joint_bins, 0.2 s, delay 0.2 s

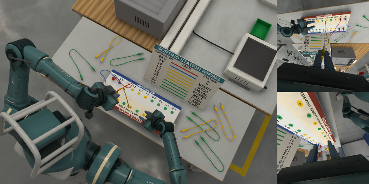R joints 35 83 -55 123 105 -48 -52, 359 -233 180, 15 62 -77, -97 24 0, 33. L joints 140 4 -86 102 110 -81 81, 318 -106 504, 47 -17 -87, 34 94 0, 10. Torso joints 475. Base. Camera 111 -325 1511, 25 13 -96, 49 -87 1

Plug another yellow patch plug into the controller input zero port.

131 113 125 129 112 123 142 76 128 128 128 128 128 128 128 0 128 128 128 128
